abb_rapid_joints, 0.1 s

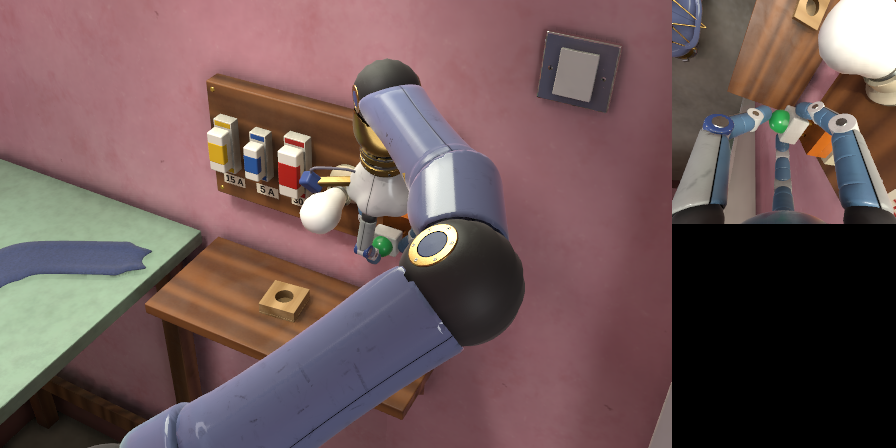R joints 55 59 87 95 117 -73 -136, 583 -21 1009, 21 7 -98, 98 -9 20, 35, tips 0 -25 147, 24 10 149, -24 11 150. Torso joints 529. Camera -210 -335 1672, 72 35 -60, 43 -90 0
MoveAbsJ [54.7,58.6,87.2,94.9,116.8,-73.1,-136.3], vmax, fine, tool0;
g_MoveTo 35.1;
Set_thumb [0.0,-24.8,147.1];
Set_index [23.5,10.4,149.3];
Set_middle [-23.7,11.1,149.7];
Set_torso [529.2];

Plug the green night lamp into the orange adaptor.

MoveAbsJ [54.2,58.8,86.9,94.1,116.7,-73.2,-136.6], vmax, fine, tool0;
g_MoveTo 20.2;
Set_thumb [0.0,-23.2,146.7];
Set_index [10.8,7.1,145.5];
Set_middle [-11.4,7.5,146.3];
